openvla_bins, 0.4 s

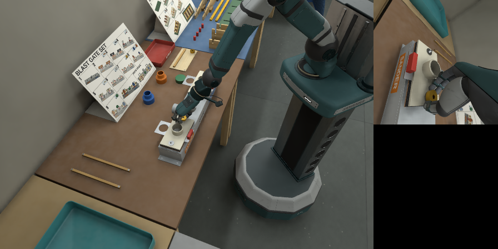R -16 -28 1154, -12 41 90, -84 45 -32, 23, tips 15 25 124, 24 62 125, 6 64 125. Base. Camera 1801, -4 -63 -78

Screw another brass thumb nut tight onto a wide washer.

127 127 128 100 168 154 12 131 148 117 126 117 123 127 117 122 128 128 128
